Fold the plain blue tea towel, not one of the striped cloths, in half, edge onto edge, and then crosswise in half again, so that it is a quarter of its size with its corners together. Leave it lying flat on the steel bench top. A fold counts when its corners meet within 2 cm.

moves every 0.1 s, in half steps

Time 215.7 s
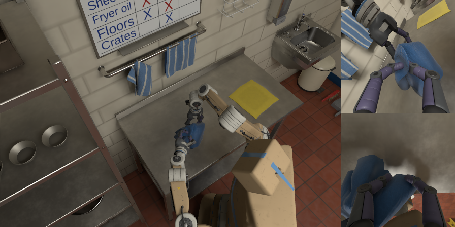C555 R519816448500600500588500547029t500477646i500522646e555735403 L507801427522532592566564462000t500522645i500506638e503788308

R487500528497510499500 L497496495501496504500
R484502534496510498500 L497498495501496504500
R484502537496508498500 L499498496502496503500
R483502535497510499500 L498496494502498503500
R486500533496512501500 L498496494503498508500
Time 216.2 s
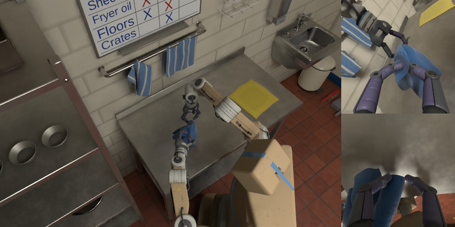C555 R514817458502600496592500538029t500477646i500522646e552736416 L506800427518532593565567465000t500522645i500506638e502789307

R498500523495516503500 L496496493507496517500
R508500512496520508500e501502519 L493494493511494524500
R512498504495524511500e504498509 L491494489513494530500
R514498503494524509500 L492494491514494532500
R516500506492524510500 L490494492514494532500
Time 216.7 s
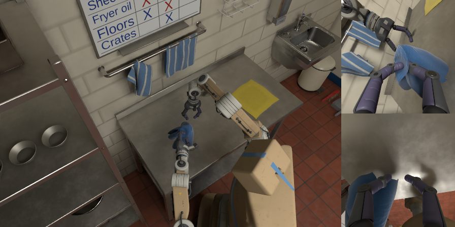C555 R516818461494599490598508520029t500477646i500522646e553735421 L503800425506525597548584476000t500522645i500506638e501791303

R514502507492526510500 L491494494511494531500
R513500506494526509500 L491496494511494531500
R513498506494524509500 L490496492514494532500e496510486
R513500506494524509500e499502510 L490496492514494532500
R515500504493524507500e497504509 L488494493514494532500
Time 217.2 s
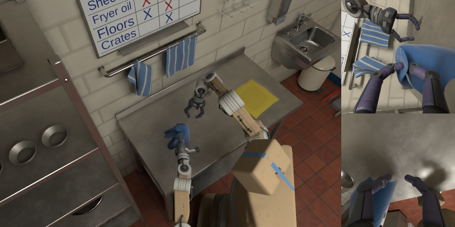C555 R519818463482598487598517496029t500477646i500523646e556734424 L499799424495514599523597488000t500522645i500505638e499793299

R515500504493524507500 L488496493514494532500
R513500506492524510500 L490494492512494533500
R513500506492524510500 L492496491511494531500
R513498506494526509500 L490494492513494530500
R513500506494526509500 L488496493514496532500
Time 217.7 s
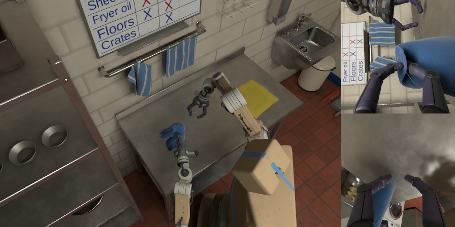C555 R521819465471595486593524472029t500477646i500522646e559732426 L496798423488500599494600500000t500522645i500505639e499798297

R512500504494522509500 L488496493513496530500
R510498501496514505500 L494496494508496519500
R506498498
hold
hold
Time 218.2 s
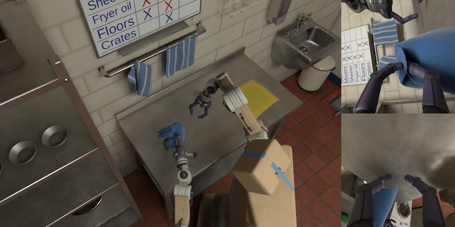C555 R523820466467593486589526464029t500477646i500523646e561731426 L494798423486494599483598504000t500522645i500505639e499801297

hold
hold
L502496499
L503496501
hold
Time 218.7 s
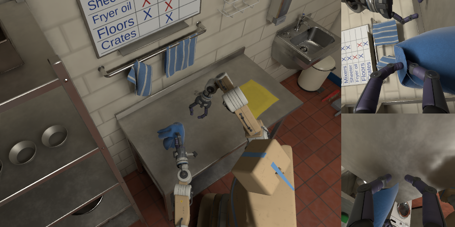C555 R523820466467593486589526464029t500477646i500523646e561731426 L494798423486494599483599504000t500522645i500505639e499801297

hold
hold
hold
hold
hold
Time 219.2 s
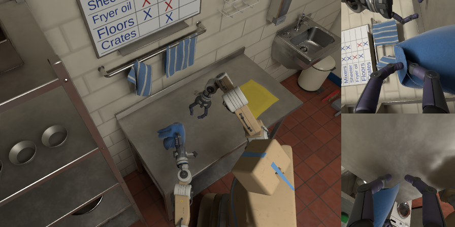C555 R523820466467593486589526464029t500477646i500523646e561731426 L494798423486494599483599504000t500522645i500505639e499801297

hold
hold
hold
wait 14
R502498499492512498500t500490500i500510500
R502498499482524498500
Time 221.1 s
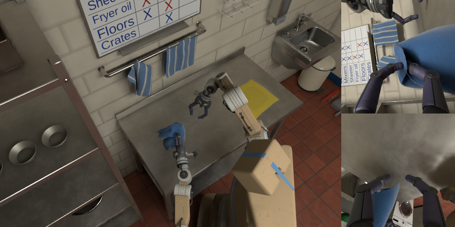C555 R523820466467593484587524458039t500472646i500527647e561731427 L494798423486494599483599504000t500522645i500505639e499801297

R503500501479530497500t500492500
R504502499479530497500i500504500
R504500499479530497500
R504500499479528497500e499510532
R503500501479530497500
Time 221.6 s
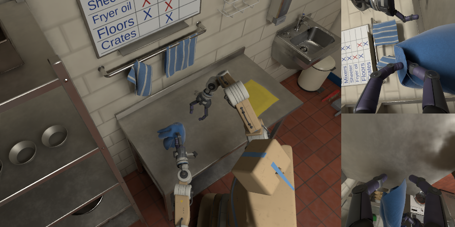C555 R523821467464590475573510432049t500467646i500533646e564732435 L494798423486494599483599504000t500522645i500505639e499801297

R503502501479530497500
R504502499479530497500
R504500499479528497500
R503500498479528497500
R503500498479530497500
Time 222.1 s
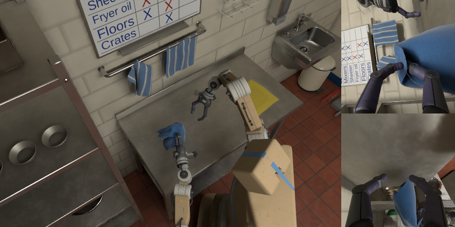C555 R523822467458585468551493414050t500467646i500533646e567733442 L494798423486494599483599504000t500522645i500505639e499801297

R504500499479530497500
R504500499479530497500
R503502501479528497500
R502502499479528497500
R503502498479530497500e503510519
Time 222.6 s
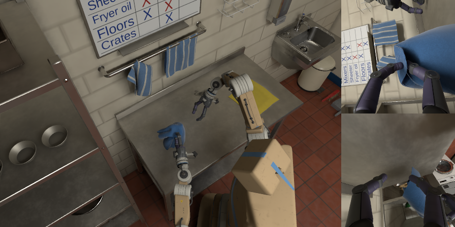C555 R523823467451579464526474407050t500467646i500533646e571734448 L494798423486494599483599504000t500522645i500505639e499801297

R505500497479530497500e496512515
R503500498479528497500
R504502499479528497500 L502496496
R503506498474526498500
R501506494473524499500
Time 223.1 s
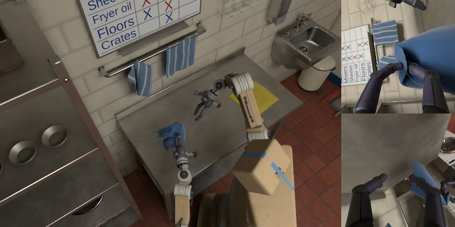C555 R524824467443573461502454411050t500467646i500533646e573736453 L494798423486494599483599504000t500522645i500505639e499801297

R498508494473522499500
R500510493471522500500
R500512493471522500500
R500512493469520501500
R499512491469520501500
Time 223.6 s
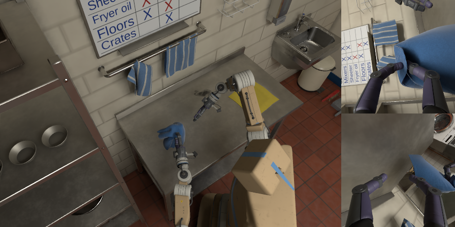C555 R523827466435561455486432428050t500467646i500533646e577742462 L494798423486494599483599504000t500522645i500505639e499801297

R499514491469520501500
R499512491471520500500
R499512491469520501500
R499512491469520501500
R500512493469520501500
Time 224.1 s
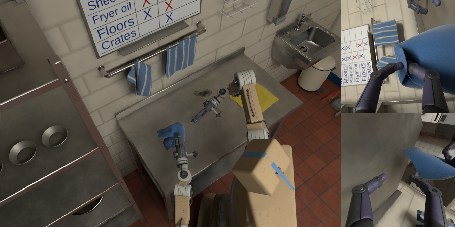C555 R521831464426547452475415454050t500467646i500533646e582750471 L494798423486494599483599504000t500522645i500505639e499801297

R499512491471520500500
R499512491471520500500
R499512491469520501500
R501512490471520500500
R501506494483512499500
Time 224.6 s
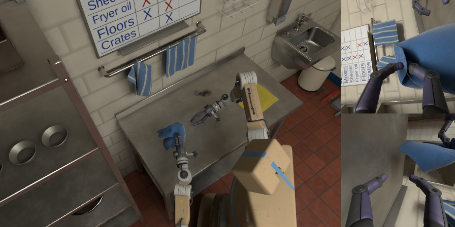C555 R521835463418535456470406483050t500467646i500533646e587759478 L494798423486494599483599504000t500522645i500505639e499801297

hold
hold
R502496496
hold
hold
